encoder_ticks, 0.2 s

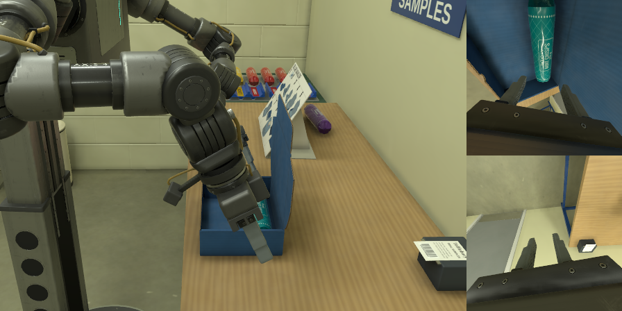R joints 58 81 -61 108 -66 -17 100, 484 -543 329, 42 -2 -91, -17 98 -11, 34. L joints 59 21 -98 109 -42 -54 45, 451 13 163, 43 -35 -83, 85 -16 50, 70. Torso joints 941. Base. Camera 446 -1126 757, -1 90 -43, 100 2 3
2714,2973,1352,3280,1293,1860,3187,34,2718,2285,930,3291,1567,1435,2561,70,941,0,0,2048

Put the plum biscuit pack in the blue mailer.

2715,2970,1352,3280,1290,1858,3188,34,2718,2287,930,3290,1570,1438,2558,70,941,1,0,2069
